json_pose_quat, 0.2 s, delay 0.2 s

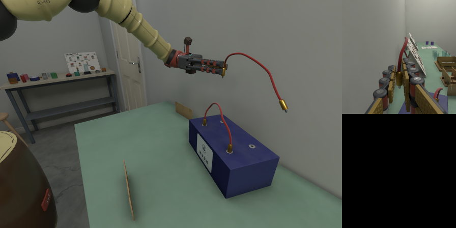R 821 46 329, 30 -95 -4, -95 -30 -1, 11. Base. Camera 446 -439 433, 31 85 -43, 93 -36 -4
{"arm": {"position": [0.821, 0.046, 0.329], "rotation": [0.408, 0.580, -0.428, 0.561], "gripper": 0.011}, "base": [0.000, 0.000, 0.000]}

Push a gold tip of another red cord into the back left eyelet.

{"arm": {"position": [0.817, 0.051, 0.302], "rotation": [0.415, 0.577, -0.431, 0.556], "gripper": 0.006}}
